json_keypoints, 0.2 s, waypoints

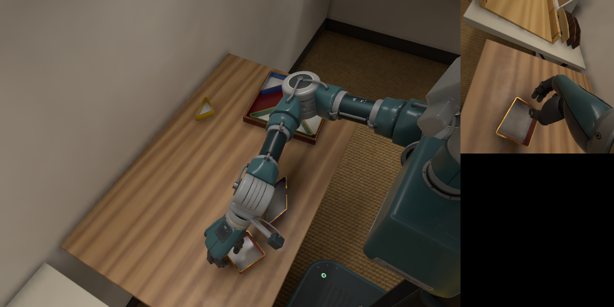R 359 202 60, -5 -13 -99, 37 92 -14, 20, tips 15 29 124, 24 65 126, 6 64 125, -10 40 66, -21 39 60. Camera 167 436 908, 35 -47 -81, -83 -56 -3
{"arm": {"points": [365.0, 217.7, 178.9, 351.6, 183.4, 62.9, 366.5, 220.5, 57.2], "thumb": [15.4, 29.2, 124.4], "index": [24.0, 64.8, 125.6], "middle": [6.2, 64.4, 125.1], "ring": [-10.0, 40.4, 66.2], "little": [-21.2, 38.9, 59.8]}}

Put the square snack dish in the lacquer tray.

{"arm": {"points": [362.7, 218.8, 169.5, 349.4, 184.9, 53.4, 364.4, 221.9, 47.9], "thumb": [15.0, 30.0, 124.8], "index": [24.0, 64.9, 125.5], "middle": [6.2, 65.0, 125.1], "ring": [-10.1, 40.5, 66.3], "little": [-20.9, 38.8, 59.8]}}
